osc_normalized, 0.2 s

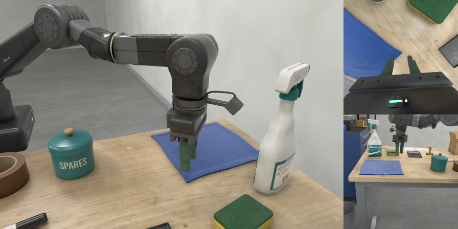R 568 -582 945, 2 3 -100, -66 -75 -3, 38. Camera 367 -997 1251, 33 86 -40, 93 -36 0

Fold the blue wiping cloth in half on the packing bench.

[0.007, 0.003, -0.164, 0.033, -0.037, 0.026, 0.31]
